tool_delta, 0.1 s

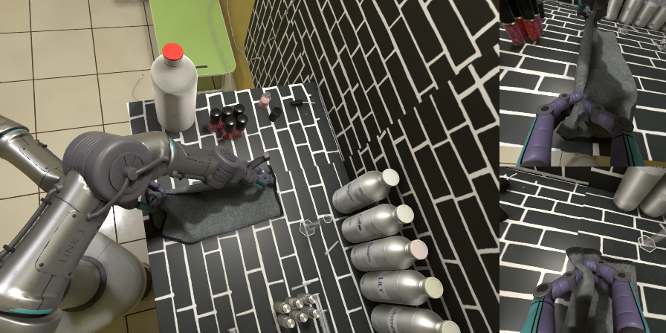R 162 688 233, 67 72 18, 43 -18 -88, 0, tips 0 -3 91, 8 6 94, -8 8 95. L -65 689 175, 79 59 18, 28 -7 -96, 2, tips 0 5 92, 8 -6 95, -8 -10 95. Camera 1545, 18 92 34, 98 -19 0

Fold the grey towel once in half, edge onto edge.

R493482513500500500500t500524478i500477485m500473482 L487484511502501494498t500474475i500527480m500526484
